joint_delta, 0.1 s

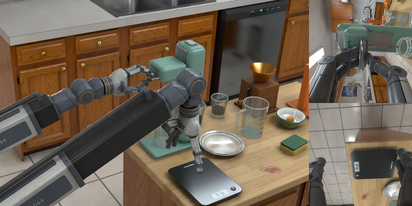R joints 0 114 269 0 -114 -90, 683 -170 1081, 0 0 -100, 0 100 0, 126, tips 0 -75 146, 12 74 147, -12 74 147. L joints -3 108 49 -10 -18 9, 742 148 1192, 100 0 0, 0 0 -100, 3, tips 0 13 145, 12 -7 146, -12 -7 146. Torso joints 542. Camera -50 -1140 1930, 47 74 -49, 85 -52 4

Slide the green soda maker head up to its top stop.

L500509501504492495497t500474485i500519490m500517491
